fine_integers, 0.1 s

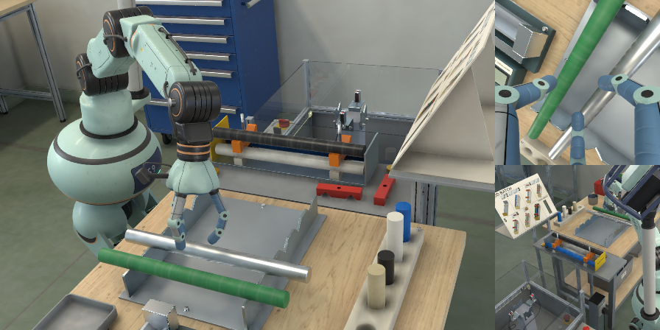R 516 -478 1026, -1 -33 -95, 1 95 -33, 58, tips 0 -37 147, 32 18 147, -32 19 146. Base. Camera 1054 -1213 1687, -41 76 -50, 90 42 -11
51595,-47780,102585,-114,-30934,5180,5750,0,-3667,14678,3177,1832,14651,-3182,1870,14631,0,0,0

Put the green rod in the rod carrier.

51639,-48934,101501,-110,-30937,5400,5757,0,-3673,14676,3241,1831,14644,-3197,1871,14626,-2,-8,0
